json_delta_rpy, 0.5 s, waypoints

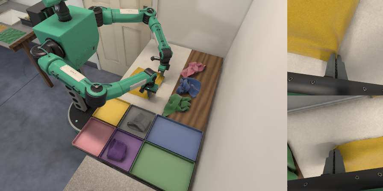R 617 3 52, 1 1 -100, -100 0 -1, 2. L 623 238 51, -5 0 -100, 0 100 0, 2. Base. Camera 894 -695 1013, -26 56 -79, 91 42 0

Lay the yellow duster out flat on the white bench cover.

{"right": {"position": {"x": 38.0, "y": -1.3, "z": -9.0}, "rotation": {"roll": -0.3, "pitch": -10.8, "yaw": 0.1}, "grip": 0.00}, "left": {"position": {"x": 36.2, "y": 0.0, "z": -8.4}, "rotation": {"roll": 0.1, "pitch": -2.5, "yaw": 0.0}, "grip": 0.00}, "base": {"forward": 0.0, "left": -0.1, "turn_left": 0.0}}
